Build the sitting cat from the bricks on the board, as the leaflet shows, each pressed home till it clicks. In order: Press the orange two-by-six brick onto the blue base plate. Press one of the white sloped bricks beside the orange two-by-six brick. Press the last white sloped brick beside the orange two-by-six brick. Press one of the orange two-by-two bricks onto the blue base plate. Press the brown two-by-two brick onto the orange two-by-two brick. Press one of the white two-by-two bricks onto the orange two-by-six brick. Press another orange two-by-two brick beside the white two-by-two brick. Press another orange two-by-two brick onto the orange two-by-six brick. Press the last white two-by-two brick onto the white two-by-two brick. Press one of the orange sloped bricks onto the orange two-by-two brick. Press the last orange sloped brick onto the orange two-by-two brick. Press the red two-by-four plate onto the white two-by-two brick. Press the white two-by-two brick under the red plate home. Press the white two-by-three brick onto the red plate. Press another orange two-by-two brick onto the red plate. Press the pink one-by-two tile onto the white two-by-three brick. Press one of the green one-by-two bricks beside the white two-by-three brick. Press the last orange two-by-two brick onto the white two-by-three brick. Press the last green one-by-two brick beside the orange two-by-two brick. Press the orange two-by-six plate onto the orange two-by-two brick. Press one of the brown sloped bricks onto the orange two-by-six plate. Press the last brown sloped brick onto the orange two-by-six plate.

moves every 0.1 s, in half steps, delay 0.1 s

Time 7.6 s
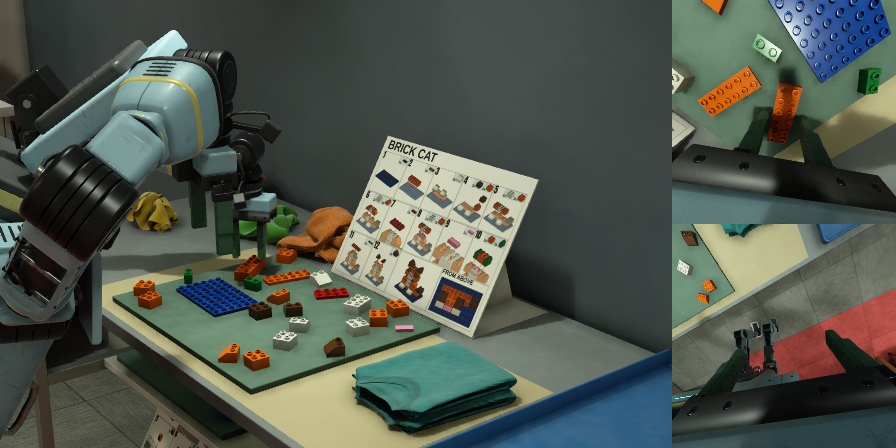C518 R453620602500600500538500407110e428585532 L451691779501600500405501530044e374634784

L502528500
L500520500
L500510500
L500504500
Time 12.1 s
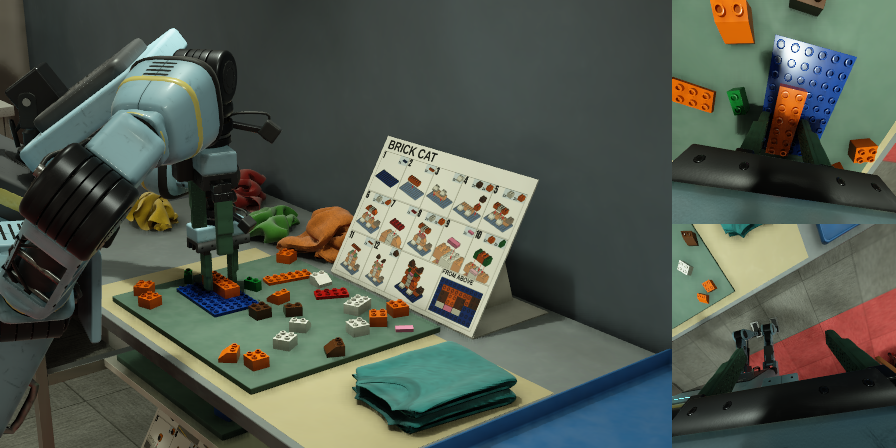C518 R453620602500600500538500407110e428584532 L439694750499600500417500445041e370635785

L498468500
L498470500
L500482500
hold
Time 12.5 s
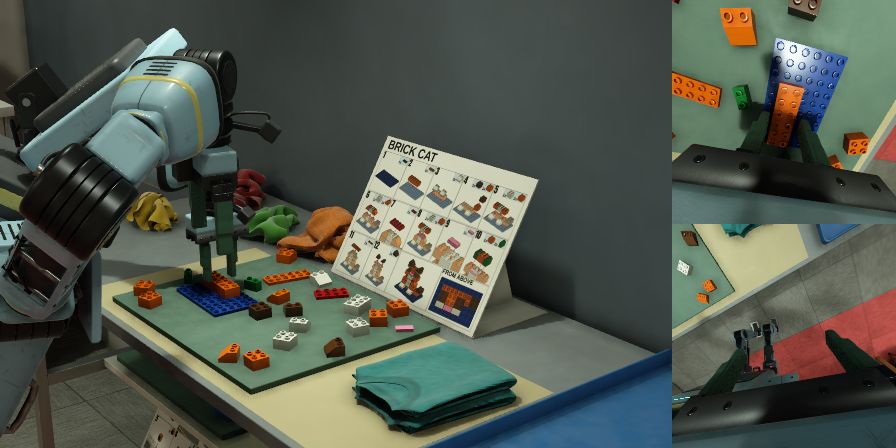C518 R453620602500600500538500407110e428584532 L438689750499600500417500445041e370633785

L500498500
L500500500500500500467
hold
L500500498
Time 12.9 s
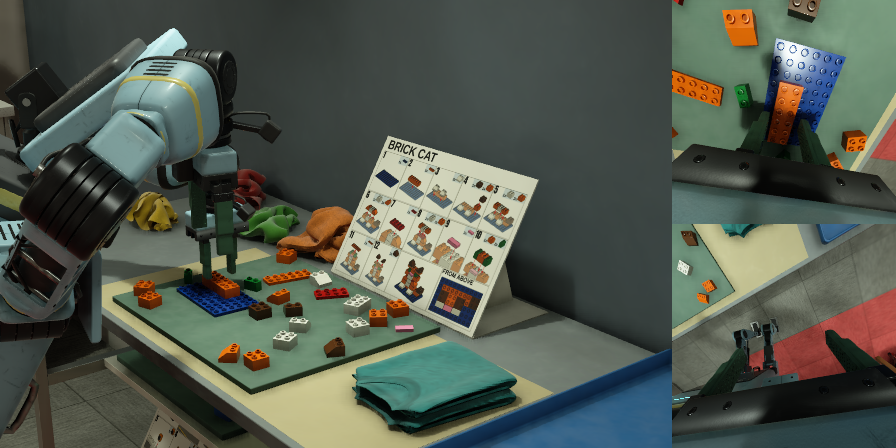C518 R453620602500600500538500407110e428584532 L439688750499600500417500445034e370633785

hold
hold
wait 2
L500502500
L500504500
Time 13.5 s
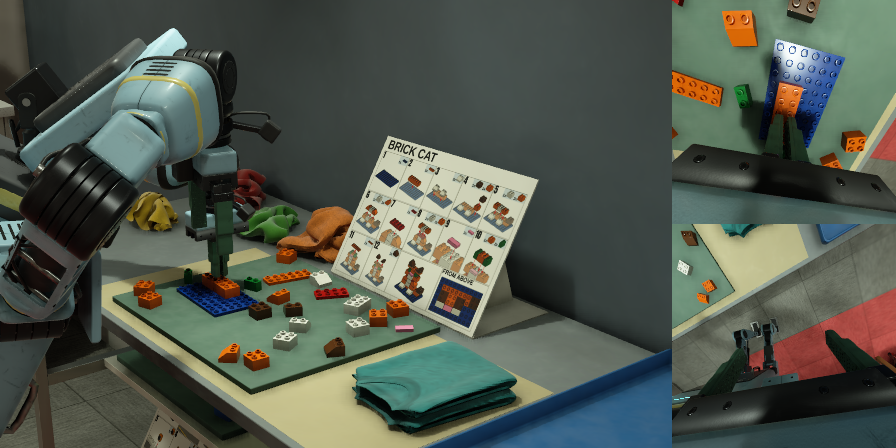C518 R453620602500600500538500407110e428584532 L439688750499600500417500445005e370633785

L500508500
L500512500
L500520500
L500526500
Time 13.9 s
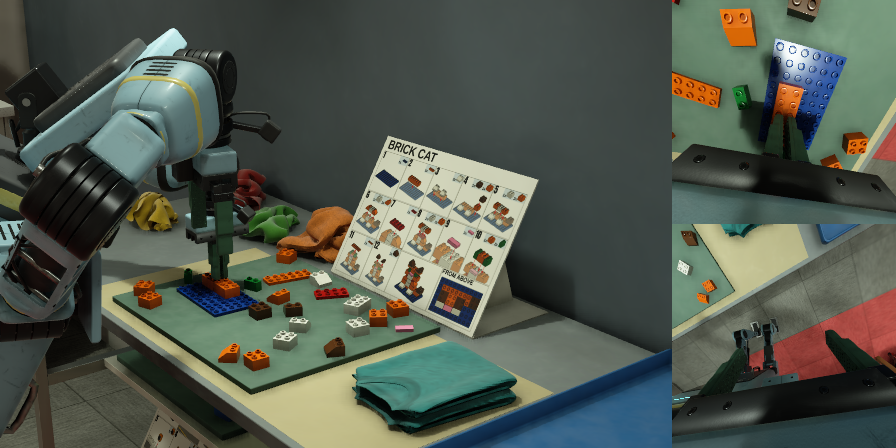C518 R453620602500600500538500407110e428584532 L439690750500600500417500445005e370633785

L500536500
L500542500
L500542500
hold
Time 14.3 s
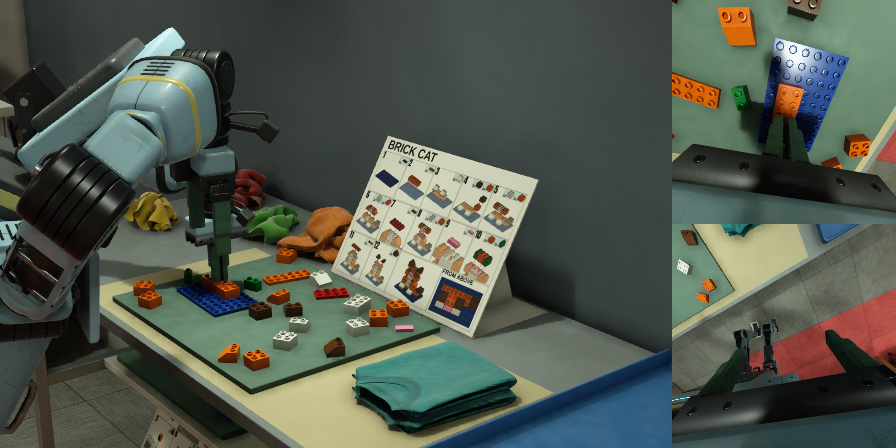C518 R453620601500600500538500407110e428584532 L439691750500600501417501445005e370634785

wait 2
L500520500
L500504500e500492500
L502494500
L502490500
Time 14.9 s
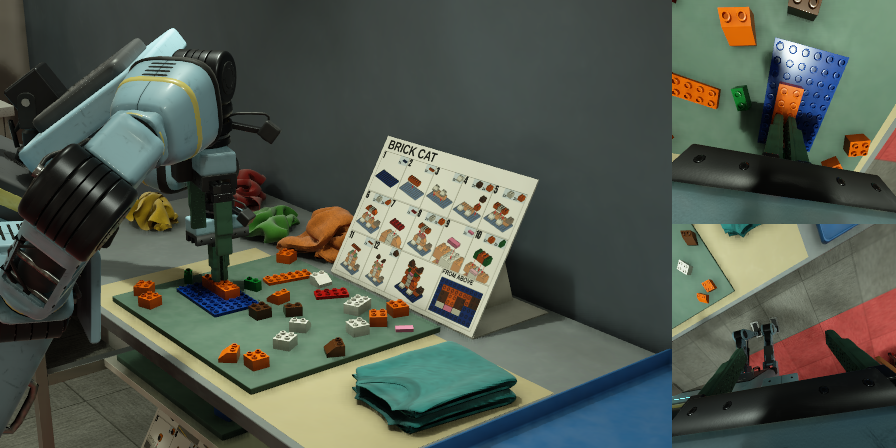C518 R453620602500600500538500407110e428584532 L439691750499600500417500445005e370633785

L500490500
hold
hold
hold
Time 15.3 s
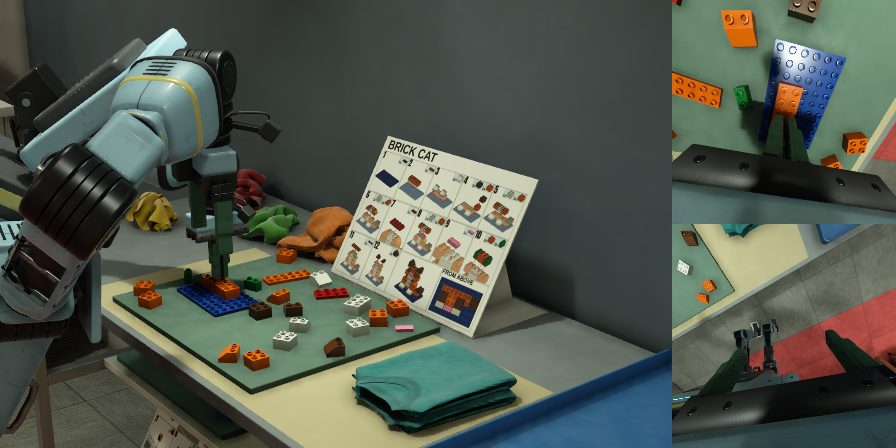C518 R453620602500600500538500407110e428584532 L439689750499600500417500445005e370632785

L518484503
L540470507500498500538
L569474513
L593486523500496500500
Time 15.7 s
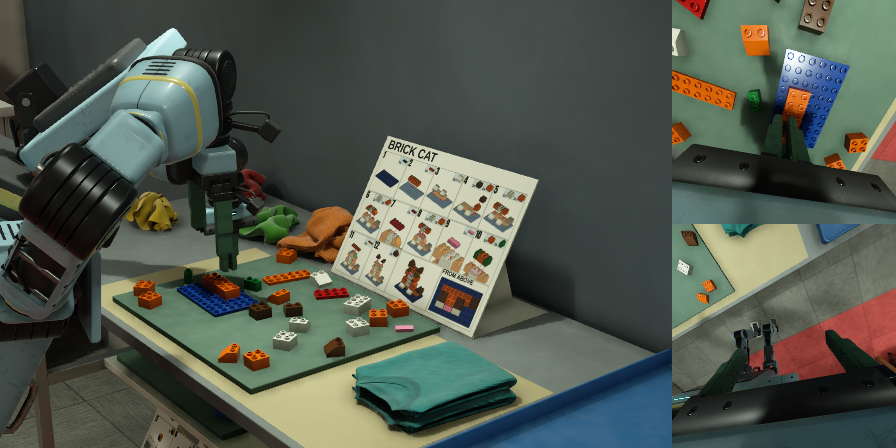C518 R453620602500600500538500407110e428584532 L447685752499600500417500444022e377631783

L607494524500494500500
L611500524500494498500
L611504522500494498500
L605504522502494498500
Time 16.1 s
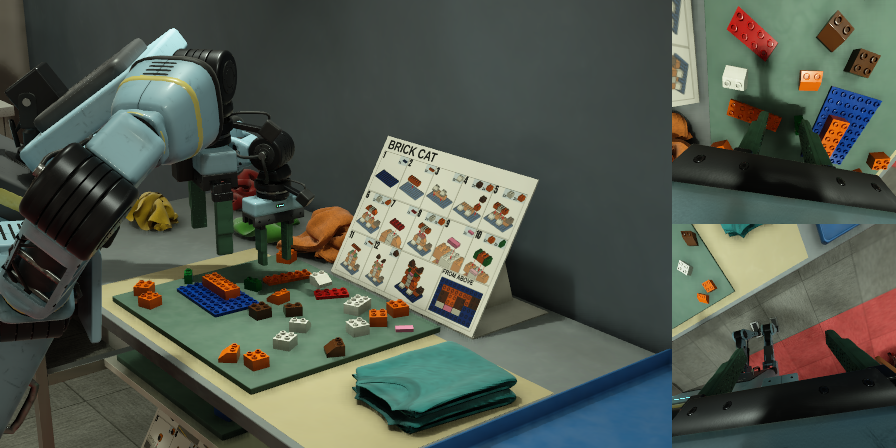C518 R453620602500600499538499407110e428584532 L468684757499600499420499441043e391631776

L589510521502496498500
L569520519
L543526513502498498500
L520526507
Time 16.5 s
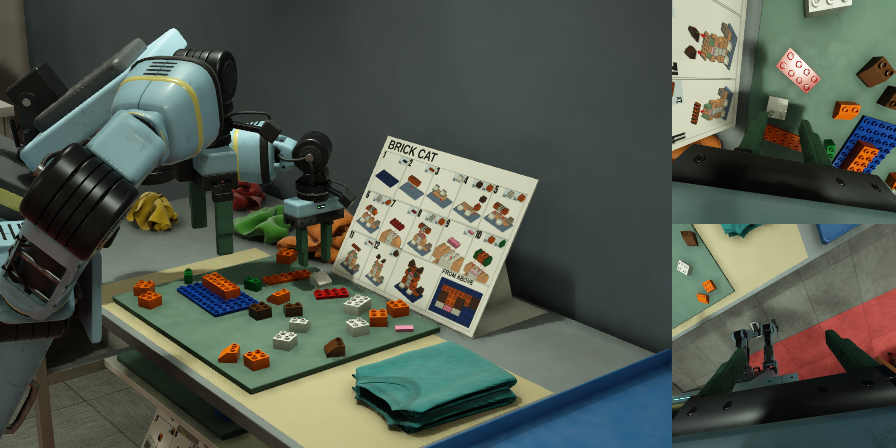C518 R453620602500600499538499407110e428584532 L486688761499600500421499438043e409633761

L506516502
L502506502
L502502500500500500500
hold
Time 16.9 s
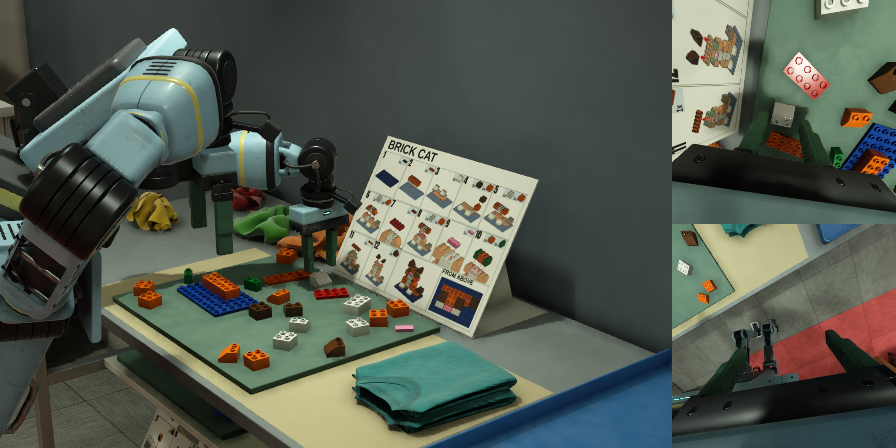C518 R453620602500600500538500407110e428584532 L487689761500600500421500438043e409634760

hold
L500514502
L500528504
L500532502
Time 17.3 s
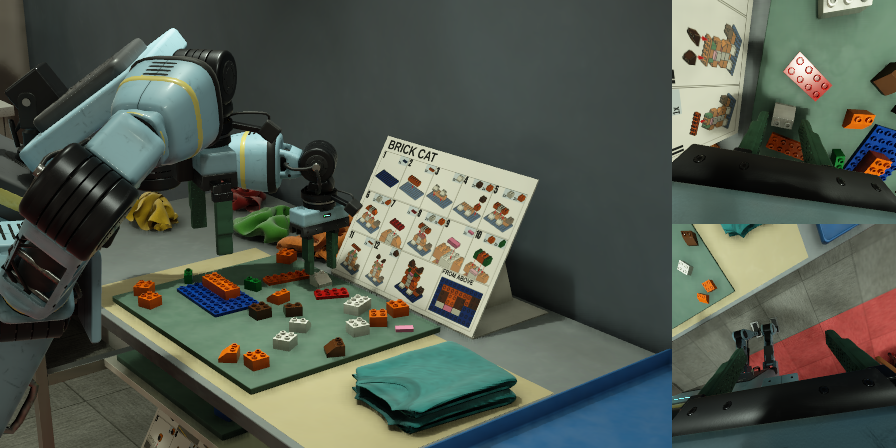C518 R453620602500600500538500407110e428584532 L487692761500600500422500438043e410635760

L502522500
L500514500
L500508500
L500504500
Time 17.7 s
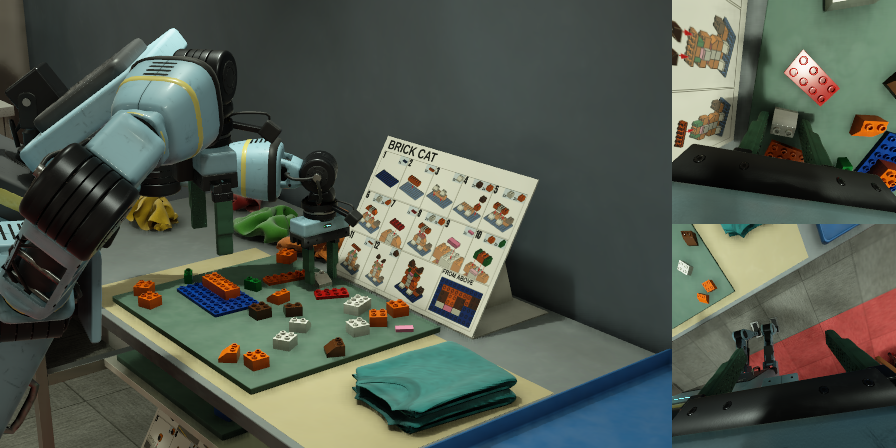C518 R453620602500600500538500407110e428584532 L487696762500600500421500438043e410638760

hold
L500500498500500500460
L500500500500500500460
L500500500500500500460
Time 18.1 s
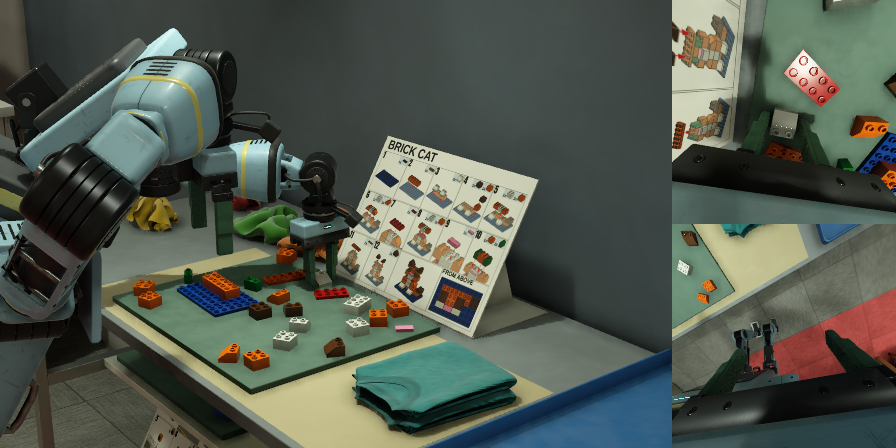C518 R453620602500600500538500407110e428584532 L487696761500600500421500438031e410638760

hold
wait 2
L494476500500510500500
L482454497500522500500
L456448493500538500500e461466543
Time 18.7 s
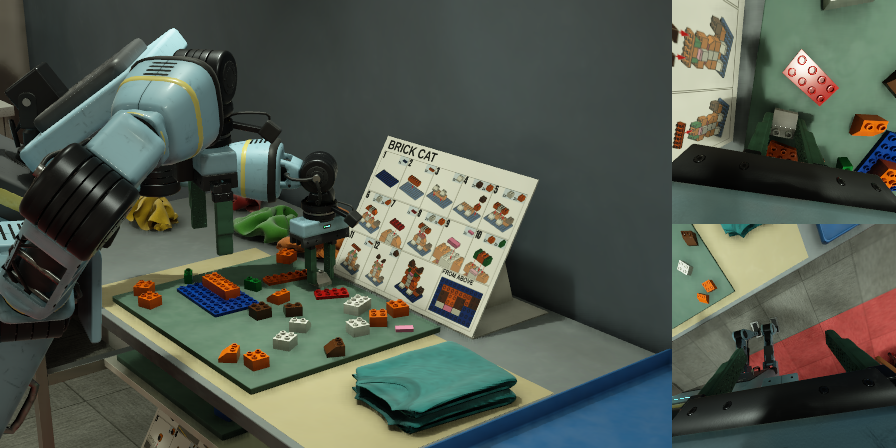C518 R453620602500600500538500407110e428584532 L486695761500600500420500440031e409637760

L432456491500552500500
L419468490498562500500
L417480488498566502500
L415492488500570502500
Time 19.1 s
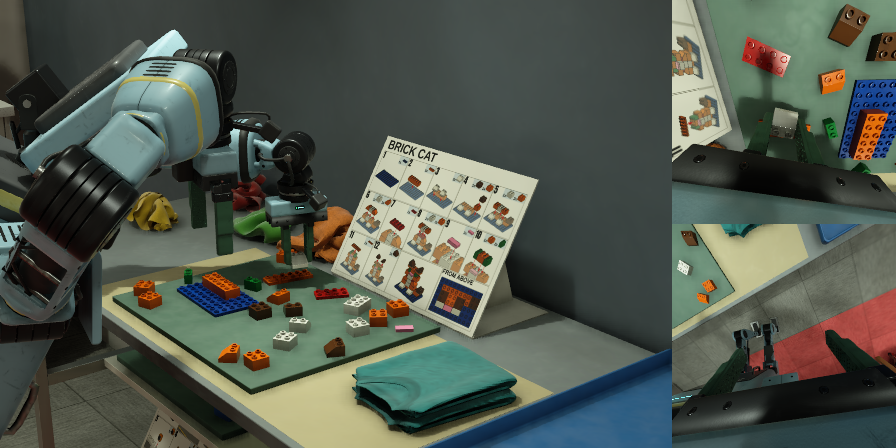C518 R453620602500600500538500407110e428585532 L474685759501600501404501473031e397631772

L415498486500572502500
L415500488500572502500
L417500488498572502500
L417502486498570502500e434500527
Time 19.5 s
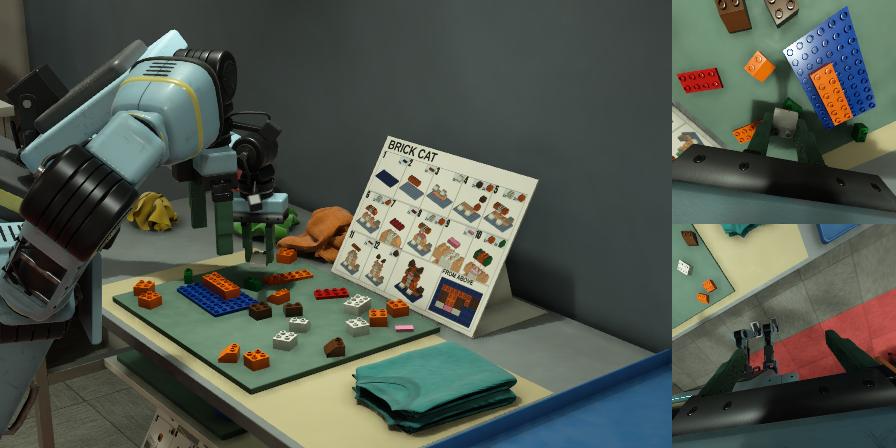C518 R453620602500600500538500407110e428585532 L453684756501600501405501533031e378632783

L415502484500566502500e434498523
L411502481500564502500e430502521
L415504484500556500500e431504517
L435518489500540502500e447510512
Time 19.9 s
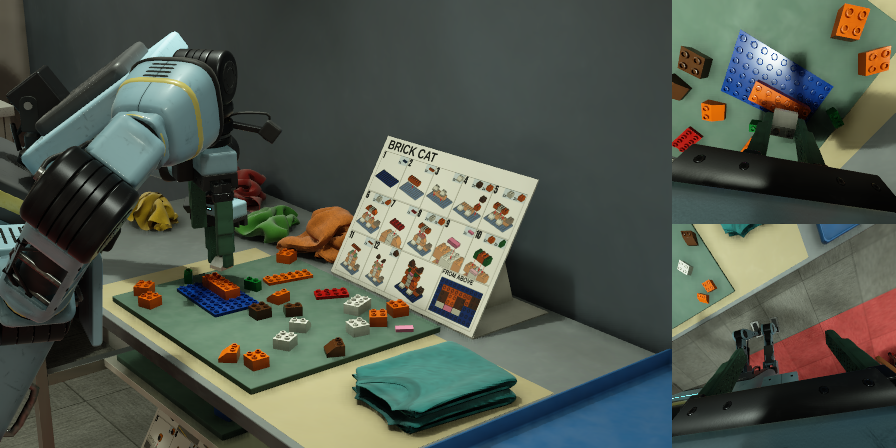C518 R453620602500600500538500407110e427585532 L434684753501600500432500573031e363632787

L460532493498524502500e465512507
L482532497498512502500
L494526500
L500520500
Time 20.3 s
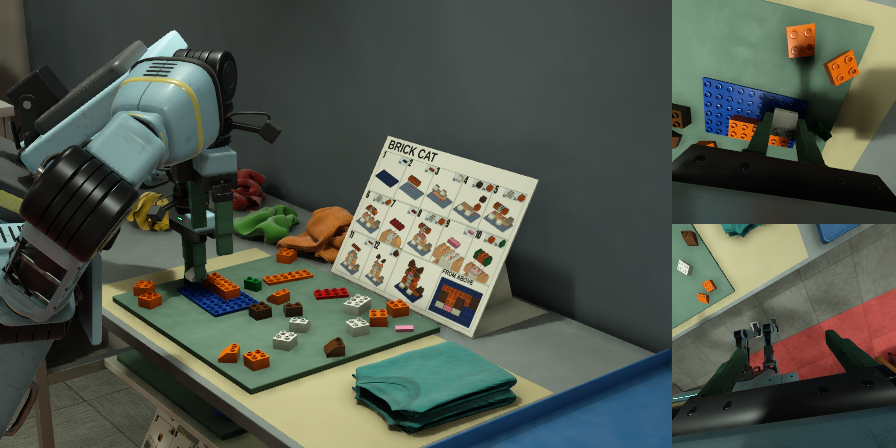C518 R453620602500600500538500407110e428585532 L427689752500600500445500583031e359634788

L500514500
L500506502
hold
hold
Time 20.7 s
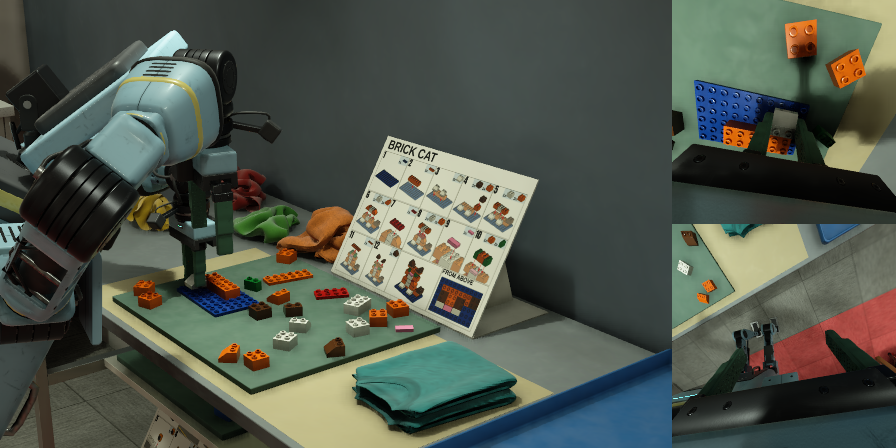C518 R453620602500600500538500407110e428585532 L426692752500600500445500583031e359635788

hold
L506504502
L510508507
L508510505
L502510500
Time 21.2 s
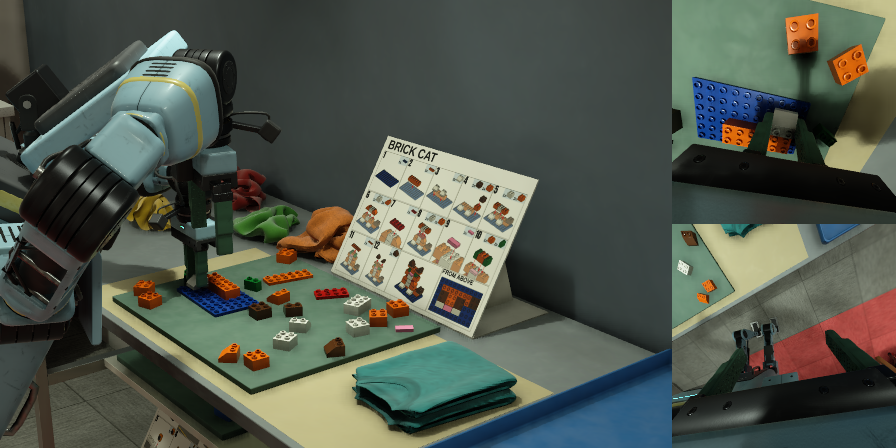C518 R453620602500600500538500407110e428585532 L428693753500600500445500583031e360635788

L500514500
L498518500
L498518500500500500500
hold
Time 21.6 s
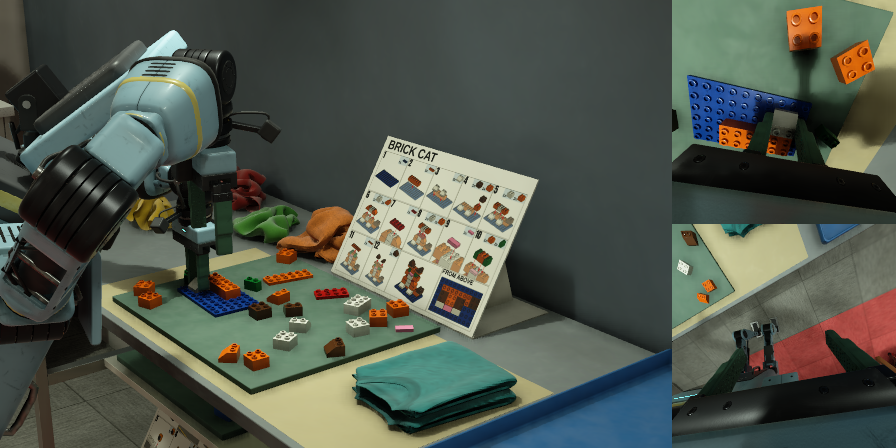C518 R453620602500600500538500407110e428585532 L428695753501600500445500583031e359636788

hold
L498506500
L498500500500500500514
L498500500500500500510
hold
L500498500
